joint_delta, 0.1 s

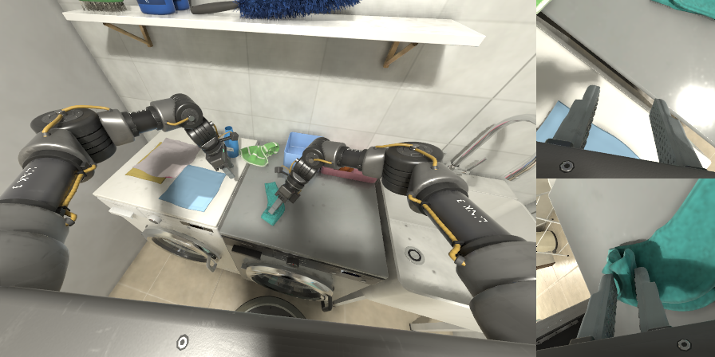R joints 77 9 -104 69 -54 32 95, 482 18 339, -42 52 -75, 70 -34 -63, 19. L joints 85 33 -94 82 -67 5 65, 607 202 411, 8 -30 -95, -96 -27 0, 48. Torso joints 807. Base. Head 5 50. Camera 127 7 948, 64 6 -77, 9 -100 0

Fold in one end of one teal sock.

R500503505511499494506507 B500500500
